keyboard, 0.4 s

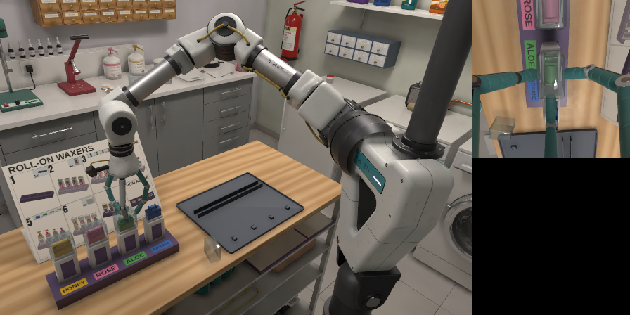R -271 641 772, -2 100 1, -14 -1 99, 34, tips 0 -25 199, 21 11 198, -19 10 198. Base. Camera 811, 3 49 87, 100 -6 0

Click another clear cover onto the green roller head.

> d1 f2 x15 index -2 0 0 middle -1 0 1
